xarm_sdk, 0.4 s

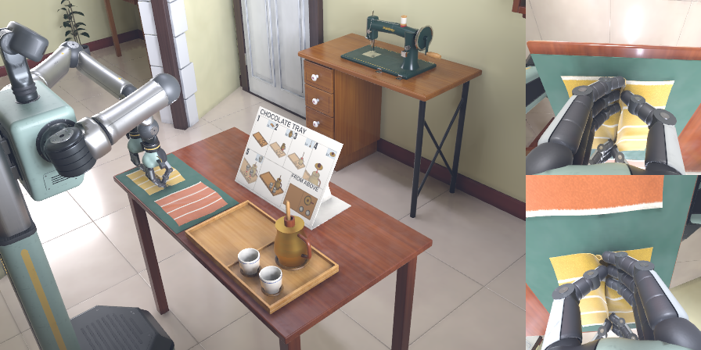R 427 87 781, -1 -1 -100, -100 3 1, 0, tips 0 -17 142, 23 -6 144, 0 -3 145, -23 -6 143. L 436 234 779, 0 -1 -100, 100 -4 0, 0, tips 0 20 143, 23 6 144, 0 3 145, -23 6 144. Base. Camera -234 -1592 1883, 47 70 -53, 80 -60 -8
right.set_servo_cartesian([427.2, 86.8, 781.5, 179.6, -0.5, -91.8])
right.set_gripper_position(0)
right.move_thumb(0.0, -16.9, 142.3)
right.move_index(23.0, -6.1, 143.8)
right.move_middle(0.0, -3.1, 145.2)
right.move_ring(-23.0, -6.4, 143.5)
left.set_servo_cartesian([436.1, 234.3, 779.1, -179.8, 0.4, 88.0])
left.set_gripper_position(0)
left.move_thumb(0.0, 20.0, 142.9)
left.move_index(23.0, 6.2, 143.6)
left.move_middle(0.0, 3.0, 144.9)
left.move_ring(-23.0, 6.4, 143.9)
base.move(0.0, 0.0, 0.0)

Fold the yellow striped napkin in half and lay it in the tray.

right.set_servo_cartesian([427.9, 86.2, 791.4, 179.5, -0.6, -91.8])
right.set_gripper_position(52)
right.move_thumb(0.0, -15.3, 144.4)
right.move_index(23.0, 12.5, 146.0)
right.move_middle(0.0, 13.0, 146.5)
right.move_ring(-23.0, 12.2, 146.6)
left.set_servo_cartesian([435.5, 234.6, 775.5, -179.5, 0.4, 88.0])
left.move_thumb(0.0, 16.6, 141.6)
left.move_index(23.0, 6.2, 143.7)
left.move_middle(0.0, 6.3, 143.9)
left.move_ring(-23.0, 6.6, 144.0)
base.move(0.0, 0.1, 0.0)
